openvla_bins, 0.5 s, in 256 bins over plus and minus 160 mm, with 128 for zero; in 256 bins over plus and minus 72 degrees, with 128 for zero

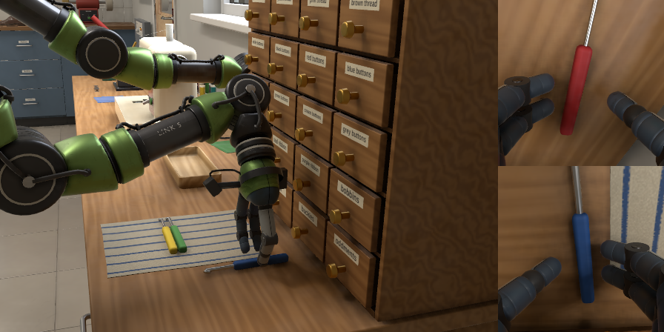R 13 134 872, -1 95 31, -34 -29 89, 32, tips 0 -25 145, 12 24 147, -12 24 147. L 76 -37 1398, 10 92 39, 77 -31 55, 44, tips 0 31 146, 12 -30 147, -12 -30 147. Base. Camera 426, 1 -95 -31

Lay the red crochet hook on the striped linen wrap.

128 132 129 128 128 128 66 128 128 128 128 128 128 128 128 128 128 132 129 128 128 128 89 128 128 128 128 128 128 128 127 127 128 128 128
